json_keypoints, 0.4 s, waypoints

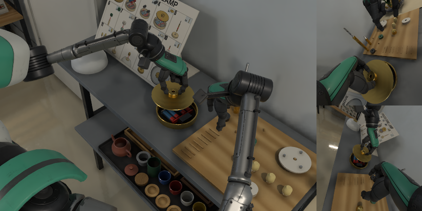R 540 -279 139, 0 0 -100, 61 79 0, 35, tips 15 13 125, 15 81 125, 7 43 74, -10 40 66, -21 39 60. L 600 -95 82, -1 1 -100, -63 77 1, 14, tips 15 -26 124, 16 -67 125, 6 -45 63, -10 -42 56, -22 -42 51. Base. Camera -13 -540 770, 55 45 -71, 64 -77 1
{"right": {"points": [540.2, -278.4, 258.5, 523.7, -300.7, 138.6, 557.0, -257.1, 138.5], "thumb": [15.3, 12.5, 124.6], "index": [14.7, 81.4, 125.5], "middle": [6.5, 43.2, 73.9], "ring": [-10.0, 40.4, 65.9], "little": [-21.2, 38.9, 59.5]}, "left": {"points": [600.9, -96.0, 201.9, 588.6, -82.0, 82.1, 610.4, -108.6, 81.7], "thumb": [15.1, -26.5, 124.0], "index": [15.9, -67.1, 125.1], "middle": [6.4, -44.7, 62.5], "ring": [-10.3, -42.1, 56.3], "little": [-21.9, -41.6, 51.3]}, "base": [0.0, 0.0, 0.000]}

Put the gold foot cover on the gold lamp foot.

{"right": {"points": [539.9, -277.7, 258.9, 523.3, -300.3, 139.0, 557.0, -256.3, 138.8], "thumb": [15.2, 12.8, 124.6], "index": [14.8, 81.6, 125.5], "middle": [6.5, 43.4, 73.4], "ring": [-10.0, 40.4, 65.4], "little": [-21.0, 38.8, 59.6]}, "left": {"points": [602.2, -113.5, 186.6, 595.7, -106.1, 66.5, 608.5, -122.6, 66.6], "thumb": [17.1, -46.9, 118.0], "index": [18.5, -46.6, 118.2], "middle": [6.4, -44.7, 62.4], "ring": [-10.2, -43.6, 55.6], "little": [-21.2, -40.8, 51.8]}, "base": [0.1, 0.1, 0.001]}
